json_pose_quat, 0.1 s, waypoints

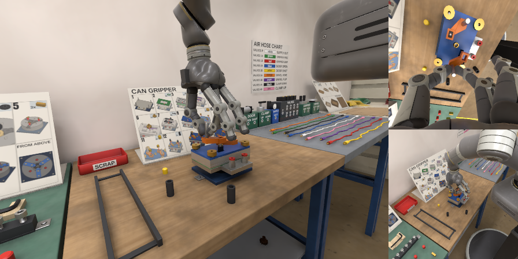R 391 243 140, -4 -5 -100, -82 -57 6, 3, tips 0 -15 175, 30 95 176, 0 11 177, -30 95 176. Base. Camera -57 367 241, 96 -19 -22, -21 -98 -6
{"arm": {"position": [0.391, 0.243, 0.140], "rotation": [0.032, 0.885, -0.464, -0.008], "gripper": 0.003, "thumb": [0.000, -0.015, 0.175], "index": [0.030, 0.095, 0.176], "middle": [0.000, 0.011, 0.177], "ring": [-0.030, 0.095, 0.176]}, "base": [0.000, 0.000, 0.000]}

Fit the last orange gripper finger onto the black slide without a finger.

{"arm": {"position": [0.393, 0.243, 0.133], "rotation": [0.035, 0.885, -0.463, -0.009], "gripper": 0.000, "thumb": [0.000, 0.002, 0.167], "middle": [0.000, -0.015, 0.164], "ring": [-0.030, 0.094, 0.176]}}
